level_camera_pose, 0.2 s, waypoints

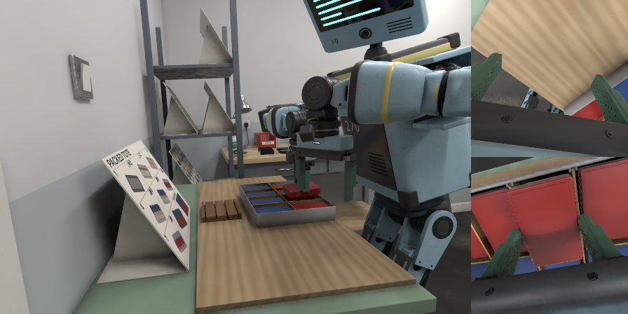R 207 246 885, 3 100 8, 14 7 -99, 69. L 187 179 592, 0 100 1, -61 -1 79, 110. Base. Camera 344, -1 16 99, 100 5 0
R552561471503600508514507401069 L547545398500600501439499579110 B500500500

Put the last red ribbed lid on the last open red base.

R552565471503600508514507401062 L547545398500600501440499580110
